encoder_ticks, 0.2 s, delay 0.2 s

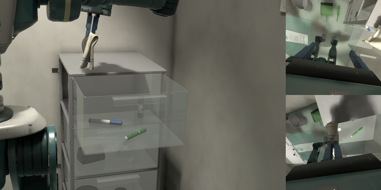R joints 65 72 -54 107 -86 98 33, 415 -347 369, 1 16 -99, 0 -99 -16, 7. L joints 117 5 -93 96 -64 87 -90, 346 -65 467, 0 0 -100, 0 -100 0, 110. Torso joints 433. Camera -919 -105 564, 91 -30 -29, -31 -95 4
2784,2868,1433,3266,1065,3161,2428,7,3374,2103,994,3141,1323,3038,1024,110,433

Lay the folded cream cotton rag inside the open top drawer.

2656,3062,1414,3399,1176,2957,2359,6,3373,2103,994,3140,1323,3038,1023,110,433
